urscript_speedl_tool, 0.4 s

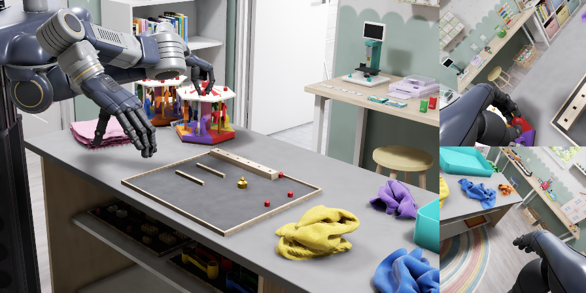R -175 430 1147, 1 100 0, 93 -2 -37, 96, tips 15 -12 123, 21 106 124, 4 106 125, -13 107 122, -28 104 102. L -45 590 2109, 7 100 4, -91 8 -41, 8, tips 14 -35 125, 24 -59 125, 6 -58 125, -10 -42 57, -22 -41 53. Base. Camera 816, 1 35 94, 100 -2 0

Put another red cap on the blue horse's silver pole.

speedl(in_tool([0.001, 0.000, 0.000, 0.00, 0.00, 0.00]), a=5) # right
rq_move(0) # right
set_thumb([0.000, 0.000, 0.000]) # right
set_index([0.000, 0.000, 0.000]) # right
set_middle([0.000, 0.000, 0.000]) # right
set_ring([0.000, 0.000, 0.000]) # right
set_little([0.000, 0.000, 0.000]) # right
speedl(in_tool([-0.224, -0.055, -0.051, 0.00, 0.00, 0.00]), a=5) # left
rq_move(255) # left
set_thumb([0.000, 0.000, 0.000]) # left
set_index([0.000, 0.000, 0.000]) # left
set_middle([0.000, 0.000, 0.000]) # left
set_ring([0.000, 0.000, 0.000]) # left
set_little([0.000, 0.000, 0.000]) # left
set_base([0.000, 0.000, 0.000])
